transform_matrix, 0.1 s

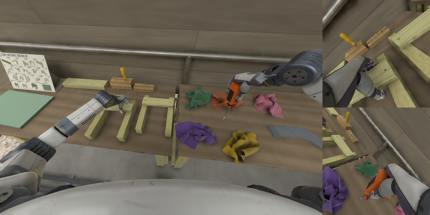R 478 -330 329, 0 0 -100, 96 26 0, 39, tips 11 15 128, 20 70 129, 2 68 125, -10 42 58, -22 41 53. L 602 262 77, 0 0 -100, -99 10 0, 77, tips 15 0 124, 21 -93 125, 4 -93 125, -12 -94 122, -27 -91 108. Base. Head 0 52. Camera 126 0 684, 62 0 -79, 0 -100 0
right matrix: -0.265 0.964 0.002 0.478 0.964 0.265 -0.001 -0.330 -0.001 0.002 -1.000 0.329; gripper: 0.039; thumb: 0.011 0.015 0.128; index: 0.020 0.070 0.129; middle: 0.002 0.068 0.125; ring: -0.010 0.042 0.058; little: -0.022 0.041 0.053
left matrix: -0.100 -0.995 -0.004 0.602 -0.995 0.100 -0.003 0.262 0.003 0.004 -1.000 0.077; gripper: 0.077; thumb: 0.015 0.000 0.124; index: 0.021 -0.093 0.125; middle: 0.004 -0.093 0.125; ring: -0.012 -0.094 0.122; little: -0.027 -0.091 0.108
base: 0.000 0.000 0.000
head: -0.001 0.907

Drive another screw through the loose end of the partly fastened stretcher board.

right matrix: -0.265 0.964 0.003 0.478 0.964 0.265 -0.001 -0.330 -0.002 0.002 -1.000 0.330; gripper: 0.023; thumb: 0.012 0.036 0.127; index: 0.020 0.062 0.128; middle: 0.004 0.053 0.118
left matrix: -0.099 -0.995 -0.002 0.603 -0.995 0.099 -0.003 0.262 0.003 0.002 -1.000 0.077; gripper: 0.078; little: -0.028 -0.094 0.107
head: -0.003 0.907
